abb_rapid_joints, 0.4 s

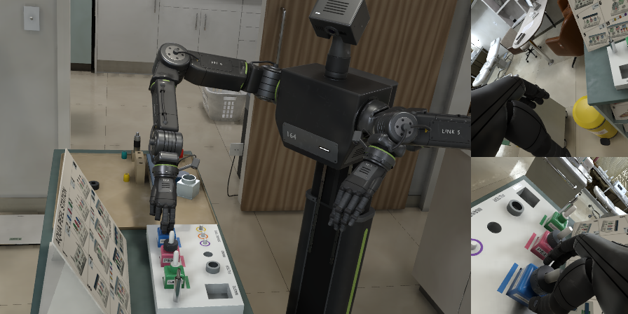R joints 104 35 -127 97 91 -25 12, 552 -90 95, 0 -2 -100, 63 77 -2, 45, tips 12 10 105, 20 68 105, 5 68 105, -8 34 54, -18 33 48. L joints -3 104 16 123 85 -63 42, 453 344 289, 0 0 -100, -100 0 0, 81, tips 13 10 103, 18 -89 104, 3 -90 105, -11 -90 102, -24 -88 86. Torso joints 784. Base. Camera 1403 860 836, -69 -61 -39, -69 71 11
T_ROB_R: MoveAbsJ [104.2,35.0,-126.8,97.3,90.5,-25.0,11.8], vmax, fine, tool0;
T_ROB_R: g_MoveTo 45.0;
T_ROB_R: Set_thumb [12.5,10.2,104.7];
T_ROB_R: Set_index [20.0,67.6,105.5];
T_ROB_R: Set_middle [5.2,68.0,105.0];
T_ROB_R: Set_ring [-8.2,34.3,53.9];
T_ROB_R: Set_little [-17.9,33.2,48.2];
T_ROB_L: MoveAbsJ [-3.2,104.5,15.8,123.4,85.4,-62.9,41.6], vmax, fine, tool0;
T_ROB_L: g_MoveTo 80.6;
T_ROB_L: Set_thumb [12.6,10.3,103.3];
T_ROB_L: Set_index [17.7,-89.0,104.3];
T_ROB_L: Set_middle [3.3,-89.5,105.3];
T_ROB_L: Set_ring [-10.6,-90.1,102.1];
T_ROB_L: Set_little [-23.7,-87.9,85.7];
Set_torso [784.2];
Set_base [0.0,0.0,0.0];

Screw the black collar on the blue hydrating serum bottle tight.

T_ROB_R: MoveAbsJ [87.2,32.9,-102.3,75.0,125.7,-57.0,-67.5], vmax, fine, tool0;
T_ROB_R: g_MoveTo 45.2;
T_ROB_R: Set_thumb [12.5,10.4,104.8];
T_ROB_R: Set_index [20.0,67.8,105.5];
T_ROB_R: Set_middle [5.2,68.5,104.9];
T_ROB_R: Set_ring [-8.3,34.5,55.3];
T_ROB_R: Set_little [-18.1,33.2,49.7];
T_ROB_L: MoveAbsJ [-3.1,104.5,15.9,123.3,85.6,-63.0,41.4], vmax, fine, tool0;
Set_torso [783.0];
Set_base [-0.1,0.0,0.0];
